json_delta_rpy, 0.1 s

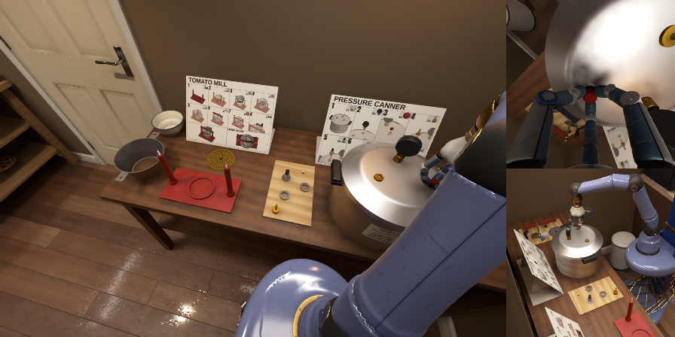R 452 -246 264, 0 0 -100, 93 36 0, 16, tips 0 -16 146, 13 8 146, -15 8 146. Base. Camera 14 168 734, 62 14 -78, 22 -98 0

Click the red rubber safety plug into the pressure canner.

{"arm": {"position": {"x": -0.3, "y": -0.6, "z": -1.3}, "grip": 0.01}}
